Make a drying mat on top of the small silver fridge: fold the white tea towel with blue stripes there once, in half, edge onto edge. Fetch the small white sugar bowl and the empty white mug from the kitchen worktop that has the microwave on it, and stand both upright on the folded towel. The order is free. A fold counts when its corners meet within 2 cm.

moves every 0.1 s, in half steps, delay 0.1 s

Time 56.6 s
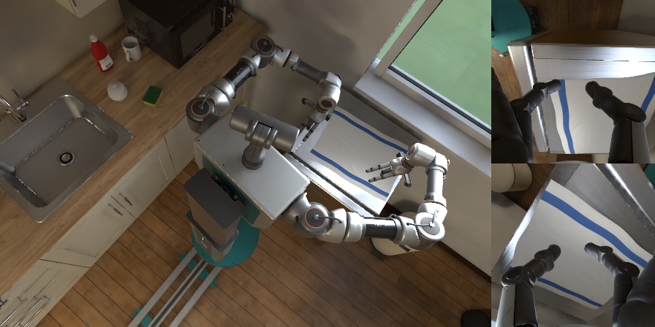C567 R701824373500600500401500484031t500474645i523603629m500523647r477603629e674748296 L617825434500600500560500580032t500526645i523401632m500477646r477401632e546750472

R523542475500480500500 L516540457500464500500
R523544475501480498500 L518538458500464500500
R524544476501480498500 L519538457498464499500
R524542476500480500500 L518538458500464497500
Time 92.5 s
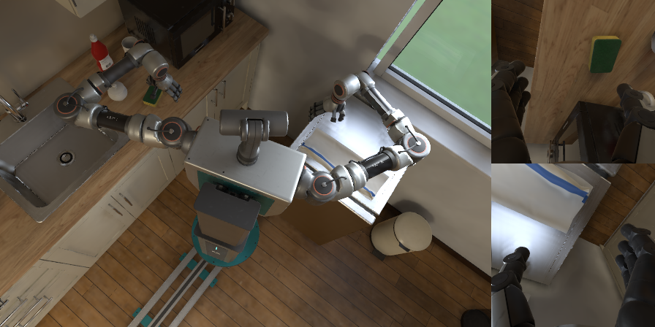C567 R625803435500600500401500510119t500431645i523567647m500568647r477567647e676742369 L442804462498598521407490536120t500570645i523432647m500432647r477432647e377755400

L446510587
L443508588
L443508588
L445510589
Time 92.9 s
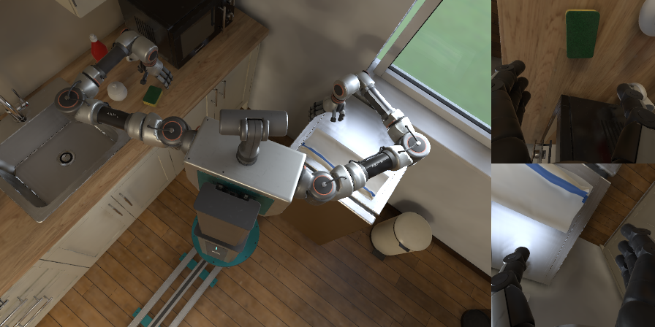C567 R625803435500600500401500510119t500431645i523567647m500568647r477567647e676742369 L428806483498598520407491536120t500570645i523432647m500432647r477432647e379752407

L445510589
L443510588
L444510586
L444510586
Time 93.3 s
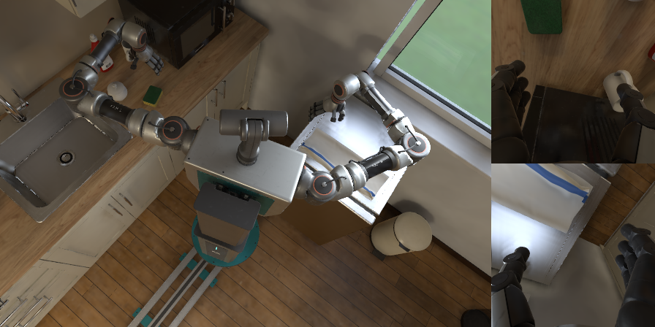C567 R625803435500600500401500510119t500431645i523567647m500568647r477567647e676742369 L417808500498598520407491536120t500570645i523432647m500432647r477432647e382749414

L445510589
L445510589
Re498500499 L446510587e542482566
L448510584
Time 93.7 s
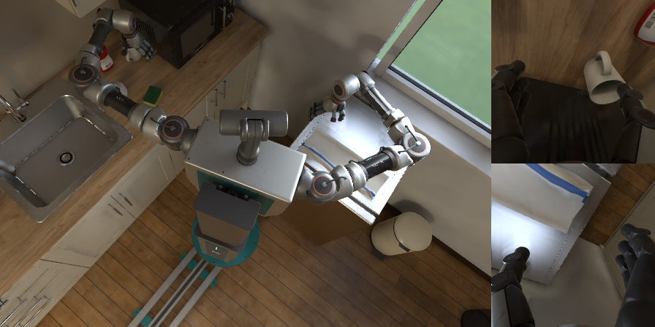C567 R625803435500600500401500510119t500431645i523567647m500568647r477567647e676742369 L403811522499598520407491536120t500570645i523432647m500432647r477432647e391746431

L451504578503500502500
L463506560
L476504540
L488502518
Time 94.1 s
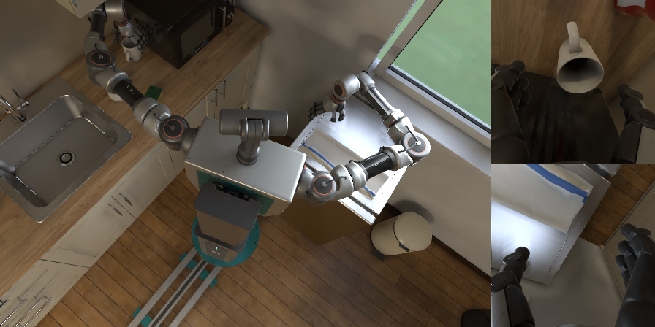C567 R625803435500600500401500510119t500431645i523567647m500568647r477567647e676742369 L394812535498598520407491536120t500570645i523432647m500432647r477432647e399746441

hold
hold
hold
L500508503t500496500i500503500m500502500r500502500
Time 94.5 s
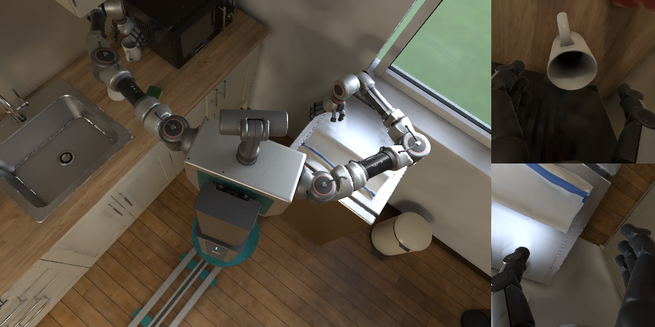C567 R625803435500600500401500510119t500431645i523567647m500568647r477567647e676742369 L392812538498598521407490536120t500570645i523432647m500432647r477432647e401746443

L499516504t500494500i500505500m500504500r500504500
L499528504i500505500
L499536504500502500500t500497500i500505500m500504500r500504500
L499542502t500498500m500504500r500504500
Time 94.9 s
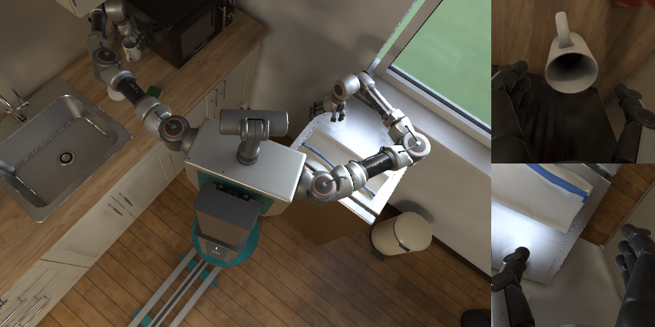C567 R625803435500600500401500510119t500431645i523567647m500568647r477567647e676742369 L392816538497598521407490536111t500564645i523437647m500436647r477436647e402748444

L500544500
L500542500t500499501i500502500m500501500r500501500
L500538500t500489502i500507501m500505501r500505501
L500528500t500499500i500501500m500499500r500499500
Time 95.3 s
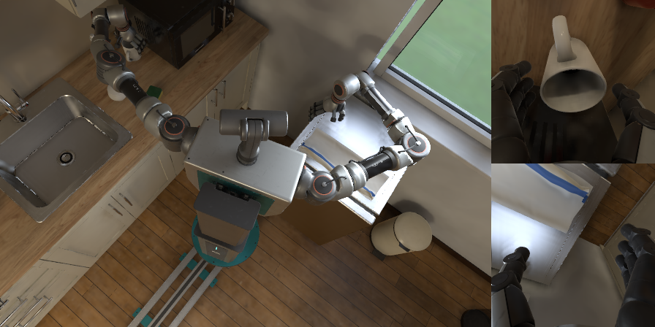C567 R625803435500600500401500510119t500431645i523567647m500568647r477567647e676742369 L392826539498598521408490537106t500563646i523441647m500439647r477440647e404753446

L500518500t500492500i500504500m500504500r500504500
Lt500504498i500497499m500499499r500499499
L500502500
Li500496500
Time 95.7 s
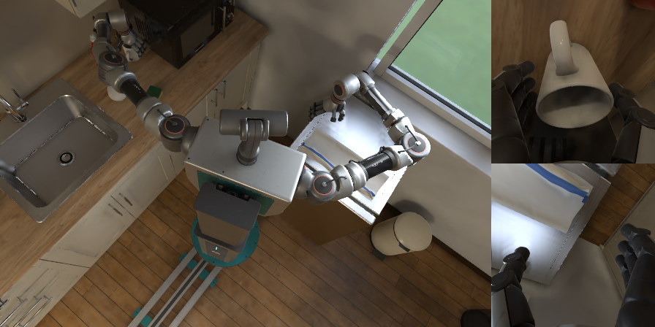C567 R625803435500600500401500510119t500431645i523567647m500568647r477567647e676742369 L392830539498598521408490537099t500558646i523443647m500442647r477442647e404754446

Lt500502500
Lt500496500i500504500m500502500r500502500
Lt500493500m500505500r500505500
Lt500494500i500505500
Lt500497500i500505500m500505500r500505500
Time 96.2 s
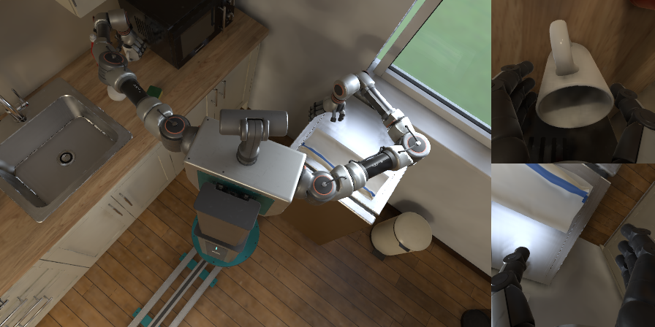C567 R625803435500600500401500510119t500431645i523567647m500568647r477567647e676742369 L392830539498598521408490537098t500558645i523443646m500443647r477443647e404754446

Li500505500m500505500r500505500
Lt500499500i500505500m500505500r500505500
Lt500497500i500505500m500505500r500505500
Lt500496500i500505500m500505500r500505500
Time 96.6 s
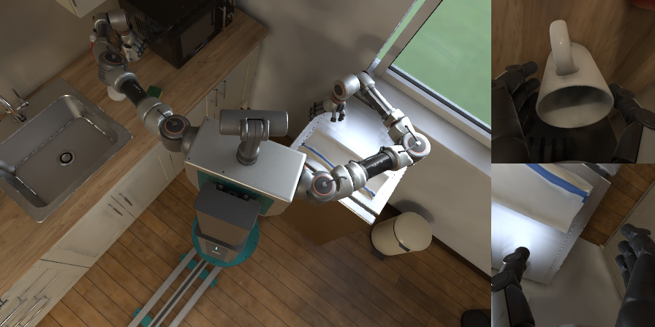C567 R625803435500600500401500510119t500431645i523567647m500568647r477567647e676742369 L392830539497598521408490537090t500556645i523449646m500449647r477449647e404754446

Lt500496500i500505500m500505500r500505500
Lt500496500i500505500m500505500r500505500
Lt500496500i500505500m500501500r500505500
Lt500496500i500505500r500505500
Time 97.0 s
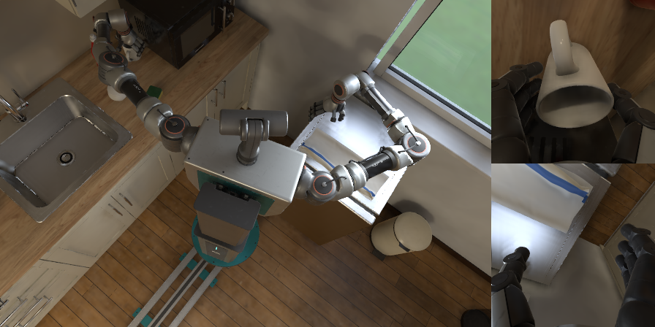C567 R625803435500600500401500510119t500431645i523567647m500568647r477567647e676742369 L392830539498598521408490537081t500552645i523455646m500453647r477455647e404754446

Lt500495500i500505500r500505500
Lt500495500i500505500r500505500
Lt500501500i500500501r500505500
Lt500501500r500505500
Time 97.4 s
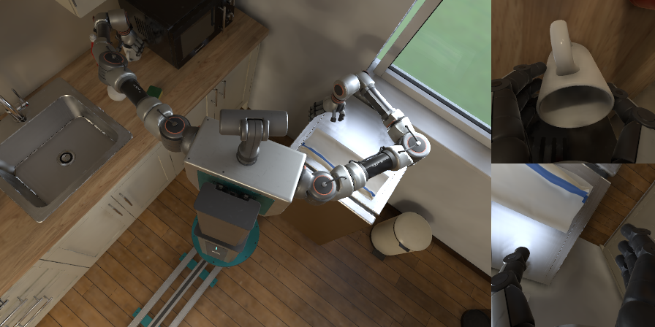C567 R625803435500600500401500510119t500431645i523567647m500568647r477567647e676742369 L392830539498598521408490537078t500548645i523458647m500453647r477461647e404754446

Lt500497500i500502500m500502500r500501500
Lt500488500i500506499m500505500r500503500
Lt500481499i500509499m500509500r500507499
Lt500481498i500510499m500510500r500509499
L501498498t500482498i500512499m500512500r500511499
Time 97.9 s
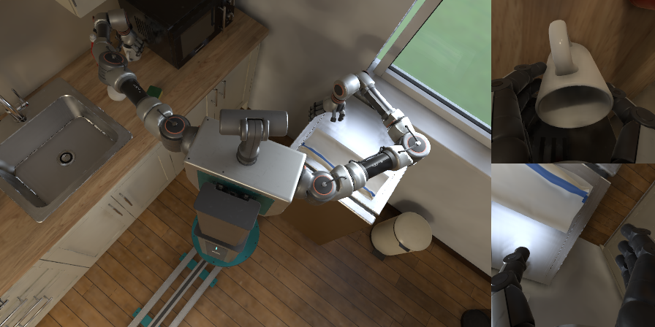C567 R625803435500600500401500510119t500431645i523567647m500568647r477567647e676742369 L392830539498598521408490537074t500545645i523459647m500454647r477462647e404754446

L501488498
L500474500m500513499
L500450500
L501432498
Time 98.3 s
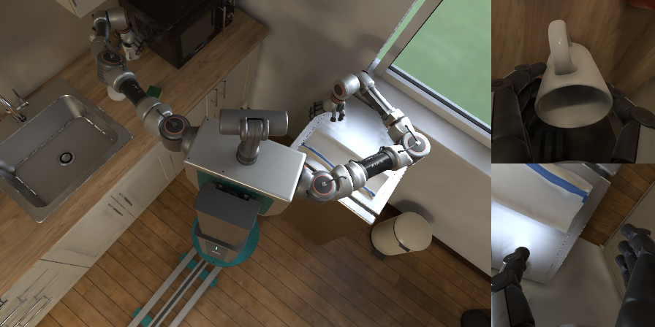C567 R625803435500600500401500510119t500431645i523567647m500568647r477567647e676742369 L392824539497598521408490537072t500545645i523460647m500455647r477463647e403751445

L509430489
L517438475
L530454452t500482498m500510500r500505499
L543470432
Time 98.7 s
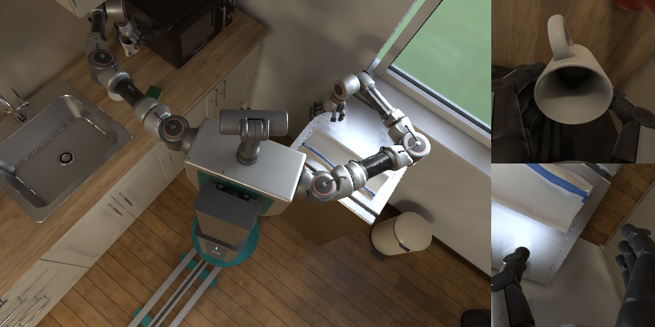C567 R625803435500600500401500510119t500431645i523567647m500568647r477567647e676742369 L396811533497598521408489537071t500545645i523459647m500456646r477467646e396746438

L552480419
L557486412
L559488409
L559488409i500513498r500503499
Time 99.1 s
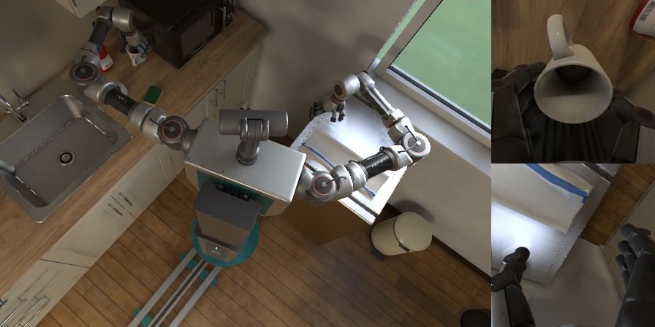C567 R625803435500600500401500510119t500431645i523567647m500568647r477567647e676742369 L408808515497598522408489536071t500544645i523458647m500456647r477467646e386747423

L558488411
L558488411
L559488409e484518456
L559488409e488520460
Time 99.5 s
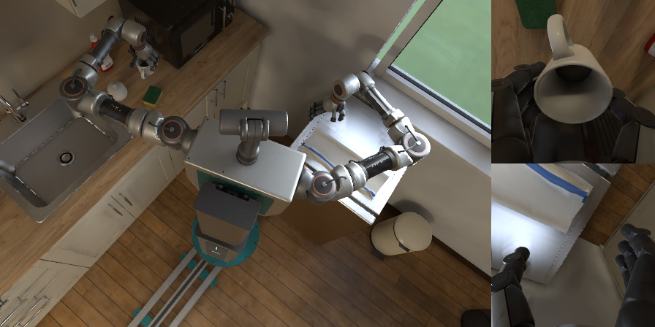C567 R625803435500600500401500510119t500431645i523567647m500568647r477567647e676742369 L421806495497598522408489536071t500544645i523458647m500456647r477466646e380751411

L558490411e489518466
L560490412
L559490409
L558488411
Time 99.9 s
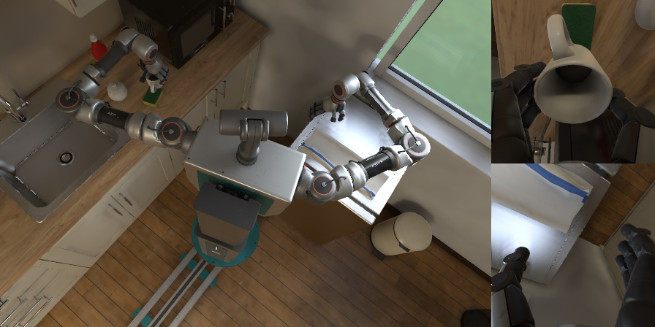C567 R625803435500600500401500510119t500431645i523567647m500568647r477567647e676742369 L433804478497597522408489536071t500544645i523458647m500456647r477466646e379753405

L556488414
L551490420
L539492439e501506498
L527496460
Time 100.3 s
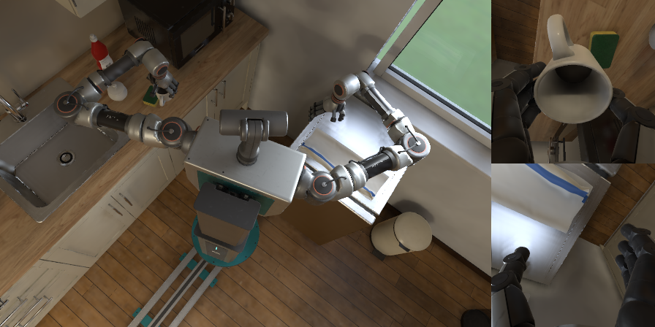C567 R625803435500600500401500510119t500431645i523567647m500568647r477567647e676742369 L445801459497598522408489536071t500544645i523458647m500455647r477466646e378755401

L515498481
L504500495497500500500
L500498500
hold
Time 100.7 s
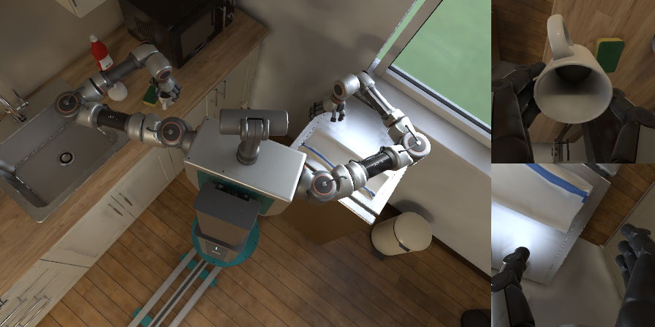C567 R625803435500600500401500510119t500431645i523567647m500568647r477567647e676742369 L447801457497598521408489536071t500544645i523458647m500455647r477466646e378755402

hold
B500500503
B500500509
B500500516
B500500522
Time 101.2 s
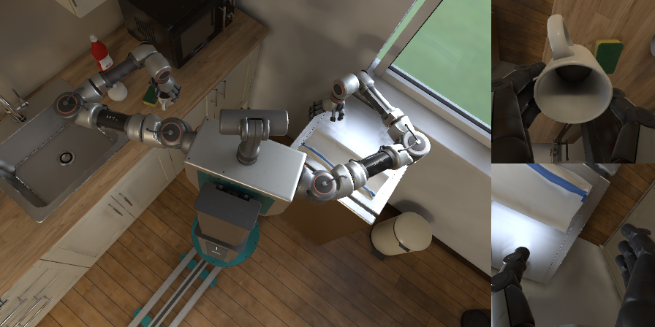C567 R624803437500600500400500509119t500431645i523567647m500568647r477567647e675742373 L445801455497598521407489535071t500544645i523458647m500455647r477466646e376755398

B500500529
B500500535
B500500541
B500500546
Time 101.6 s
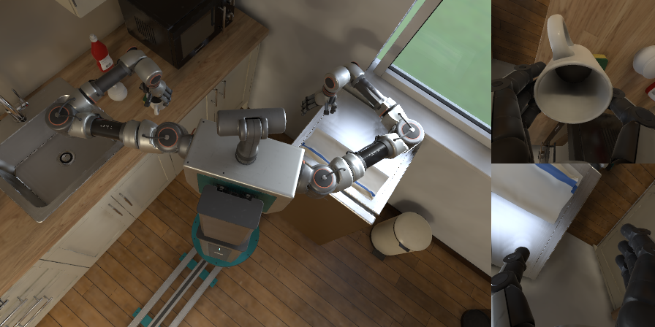C567 R614803446500600500400500499119t500431645i523567647m500568647r477567647e671742389 L434801447495598520404490526071t500544645i523458647m500455647r477466646e371755382

B500500552
B500500557
B500500561
B500500565
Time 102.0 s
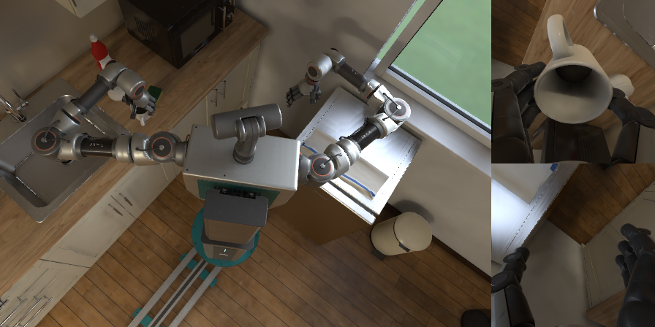C567 R595803460500600500402500483119t500431645i523567647m500568647r477567647e660742414 L417801431492598519401490509071t500544645i523458647m500455647r477466646e366755355

B500500570
B500500573
B500500576
B500500578
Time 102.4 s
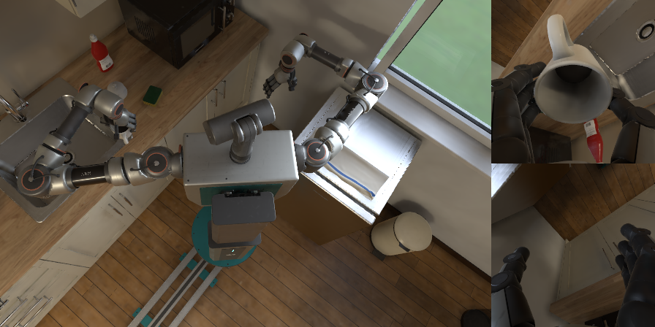C567 R571803471500600500407500464119t500431645i523567647m500568647r477567647e645742435 L401801409488598517401490491071t500544645i523458647m500455647r477466646e365755329

B500500580
B500500581
B500500583
B500500583
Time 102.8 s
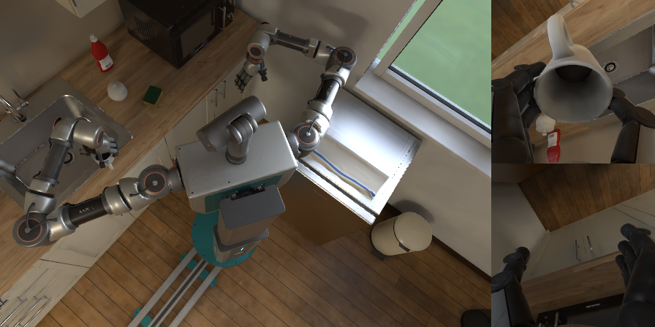C567 R537803479500600500418500442119t500431645i523567647m500568647r477567647e618742462 L388801377484598514406490467071t500544645i523458647m500455647r477466646e372755291

B500500583
B500500582
B500500581
B500500579
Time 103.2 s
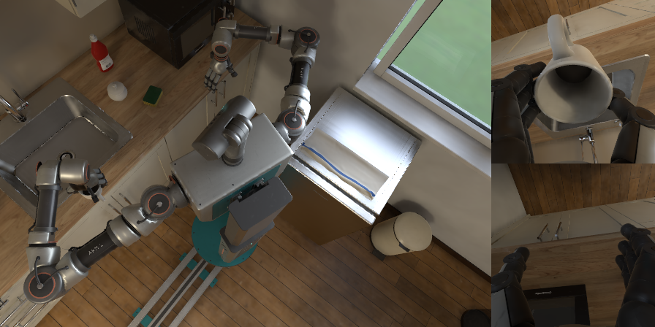C567 R496803477500600500438500421119t500431645i523567647m500568647r477567647e574742486 L382801337481598509420490441071t500544645i523458647m500455647r477466646e395755246

B500500577
B500500574
B500500571
B500500567
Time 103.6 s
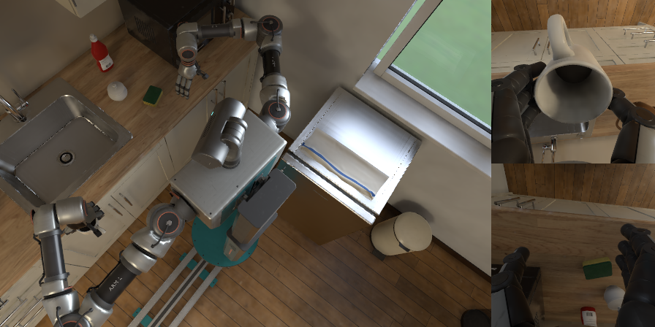C567 R465803467500600500458500409119t500431645i523567647m500568647r477567647e539742494 L387801304479598504436490424071t500544645i523458647m500455647r477466646e420755219

B500500563
B500500559
B500500554
B500500549
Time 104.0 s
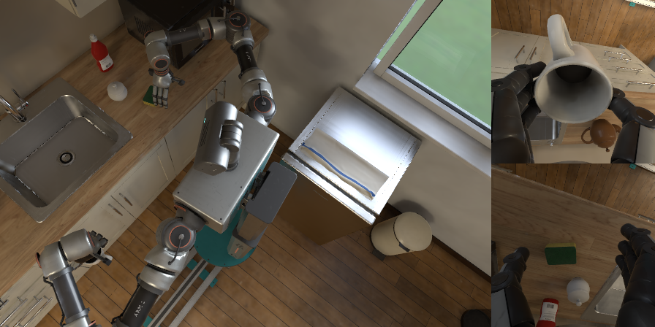C567 R444803455500600500474500403119t500431645i523567647m500568647r477567647e517742495 L395801282479598501450490414071t500544645i523458647m500455647r477466646e438755205

B500500543
B500500537
B500500532
B500500526
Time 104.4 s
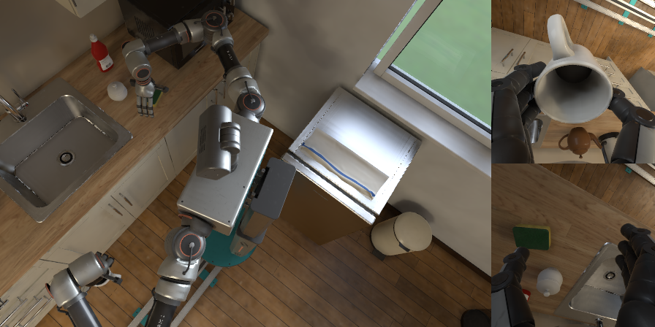C567 R427803442500600500489500401119t500431645i523567647m500568647r477567647e492742492 L405801263479598497463490408071t500544645i523458647m500455647r477466646e461755194

B500500519
B500500512
B500500506
hold
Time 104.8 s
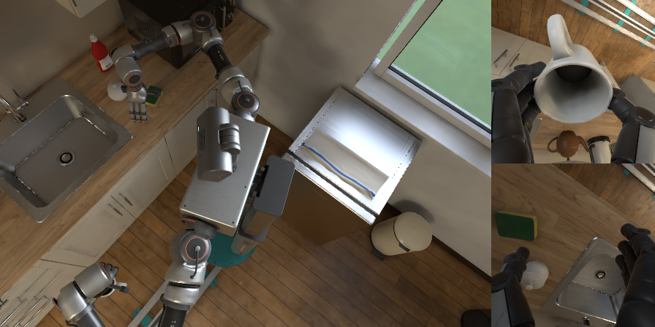C567 R422803437500600500494500400119t500431645i523567647m500568647r477567647e485742490 L409801257479598496468490406071t500544645i523458647m500455647r477466646e467755191

hold
hold
hold
R490502510 L500498500500500497500
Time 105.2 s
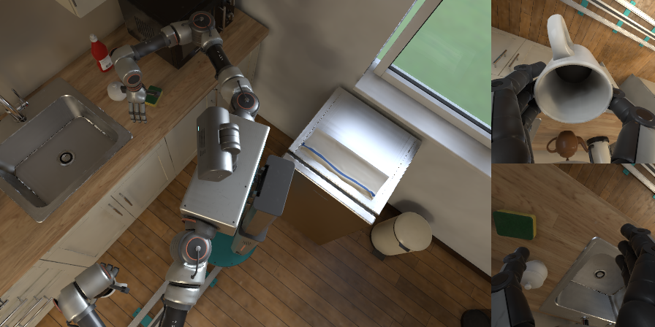C567 R422803437500600500494500400119t500431645i523567647m500568647r477567647e486742490 L409801257479598496468490406071t500544645i523458647m500455647r477466646e467755191

R478506521
R462510539 L499498502501500493500
R448512553 L499498502502500491500
R440514560 L497498500500500490500
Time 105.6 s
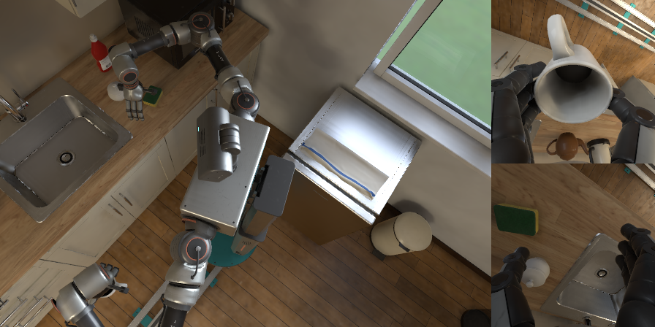C567 R417804441500600500494500400119t500431645i523567647m500568647r477567647e485743490 L409801257482598496468491406071t500544645i523458647m500455647r477466646e465754191

R437516563 L500498500502500488500
R436516564 L500498500502500488500
R436516564 L500498500500500490500
R436514564 L498498499500500490500
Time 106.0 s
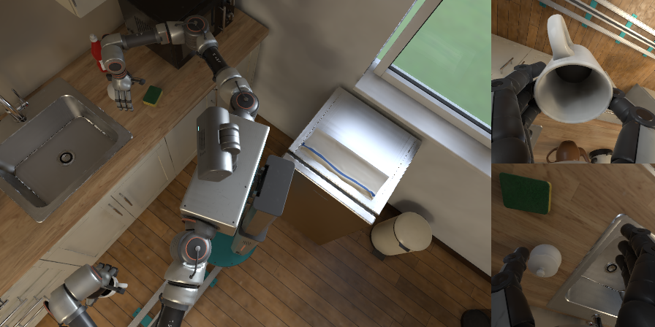C567 R402808457501600499494500400119t500431645i523567647m500568647r477567647e478746486 L409801257491600498467495406071t500544645i523458647m500455647r477466646e462752192

R436516564 L498498499502500488500
R437514560 L497498500502500488500
R444512555 L499498502500500490500
R456510542 L500498500501500493500
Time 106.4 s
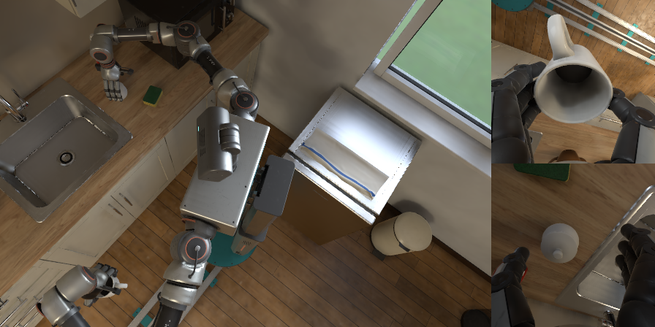C567 R388811470501600499494499400119t500431645i523567647m500568647r477567647e469748480 L409801257500600498467498406071t500544645i523458647m500455647r477466646e459751193

R472508529 L500498500501500496500
R486502514
L503498500
hold
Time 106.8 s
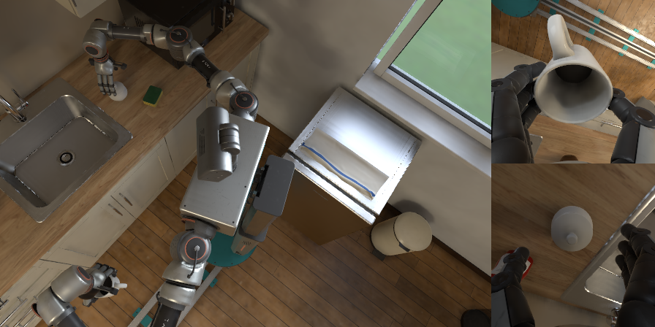C567 R382812475501600500494500400119t500431645i523567647m500568647r477567647e465749477 L408801257503600499467500406071t500544645i523458647m500455647r477466646e458751193

hold
R499508502500498500500t500504500i500497500m500498500r500497500
R499518504t500505501i500498501r500498501
R499532504t500513502i500494501m500494501r500494501
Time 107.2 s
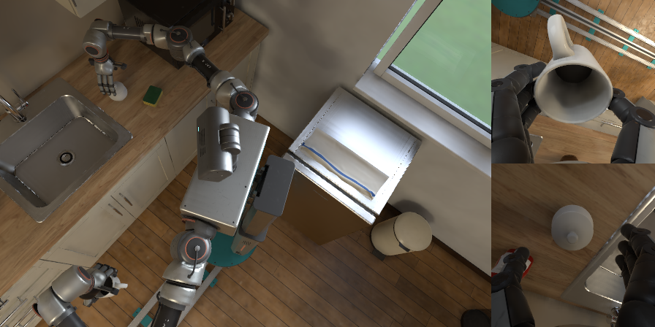C567 R382814476500600500495500400116t500433645i523566647m500567647r477566647e465750477 L409801257503600499467500406071t500544645i523458647m500455647r477466646e458751193

R500542503t500501500i500499500m500499500r500499500
R499548502t500507502i500495501m500496501r500495501
R499548502t500496498i500501499m500500499r500501499
R500550500t500503500i500498500m500497500r500498500
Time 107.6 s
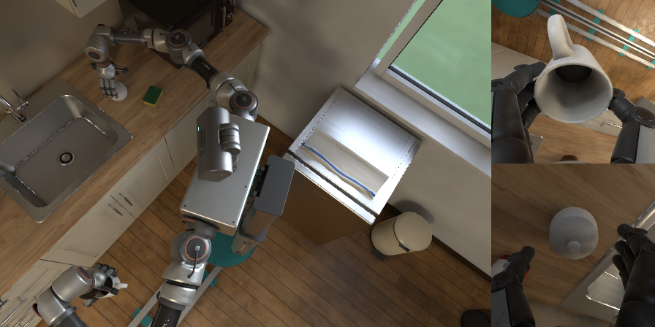C567 R382823476501600500495500400106t500439647i523562648m500563647r477562648e464755476 L409801257503600499467500406071t500544645i523458647m500455647r477466646e458751193

R502548501t500496498i500502499m500501499r500502499
R502548501t500496499
R501544498
R500532500m500501500
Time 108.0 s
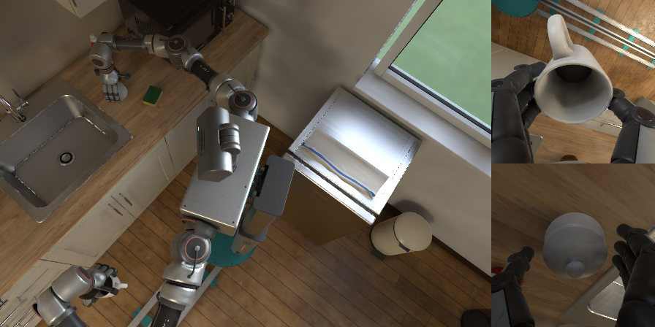C567 R382834476501600500495500400109t500436645i523563647m500563647r477563647e463760474 L409801257503600499467500406071t500544645i523458647m500455647r477466646e458751193

R500520500
R500510500 L500498500
hold
hold
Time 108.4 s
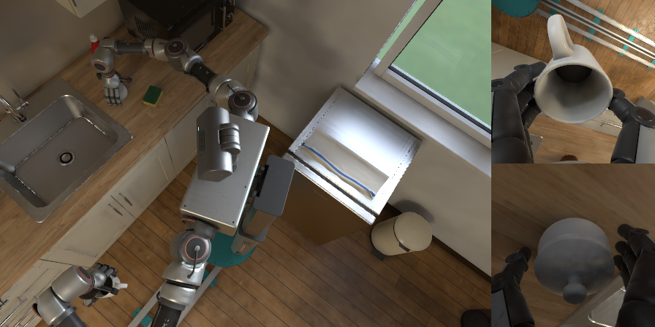C567 R382838476500600500495500400111t500435645i523563647m500564647r477563647e463762474 L409801257503600499467500406071t500544645i523458647m500455647r477466646e458751193

Rt500504500i500497500m500497500r500497500
Rt500506500i500495500m500495500r500495500
Ri500495500m500495500r500495500
Ri500495500m500495500r500495500
Rt500502500i500495500m500495500r500495500
Ri500495500m500495500r500495500
Rt500503500i500495500m500495500r500495500
Rt500503500i500495500m500495500r500495500
Rt500504500i500495500m500495500r500495500
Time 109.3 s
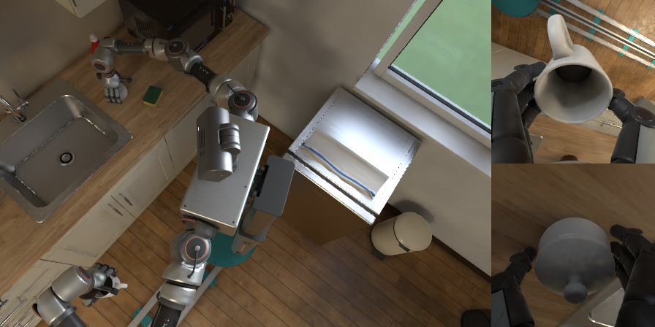C567 R382838476500600500495500400092t500442645i523552646m500552646r477552646e463762474 L409801257503600499467500406071t500544645i523458647m500455647r477466646e458751193

Rt500504500i500495500m500495500r500495500
Rt500504500i500495500m500499500r500495500
Rt500504500i500495500r500495500
Rt500505500i500495500r500495500
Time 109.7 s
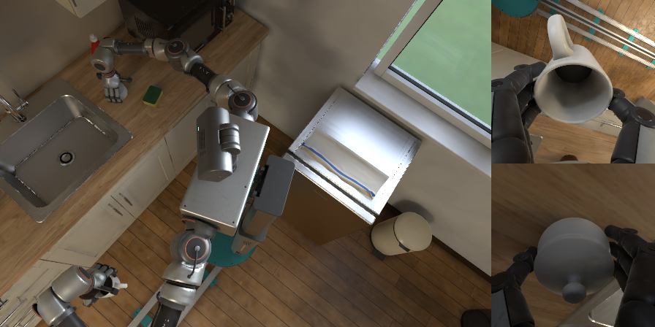C567 R382838476500600500495500400087t500446645i523547646m500550646r477547646e463762474 L409801257503600499467500406071t500544645i523458647m500455647r477466646e458751193

Rt500505500i500495500r500495500
Rt500505500i500495500r500495500
Rt500502500i500498500m500498500r500498500
Rt500509500i500495500m500494500r500495500
Rt500517500i500492500m500491501r500492500
R500498500t500519499i500490499m500490500r500490499 Lm500510499r500503501
R500488500t500520498i500488499m500489500r500488499
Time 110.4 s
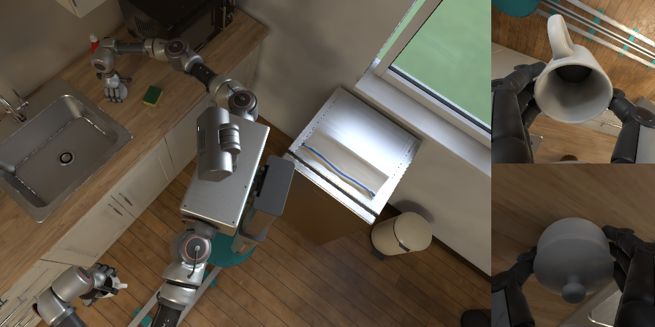C567 R382838476500600500495500400081t500450645i523543647m500549647r477543647e463762474 L409801257503600499467500406071t500544645i523458647m500455647r477466646e458751193

R500474500
R501454498
R504438498
R508432493
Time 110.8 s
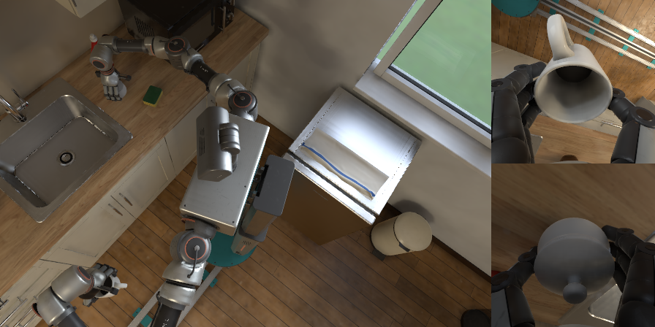C567 R382832476500600500495500400080t500451645i523543647m500549647r477543647e464759475 L408801257503600499467500406071t500544645i523458647m500456647r477466647e458751193

R516436487500500500500e521460519
R531450471e530464526
R547462453
R560474440
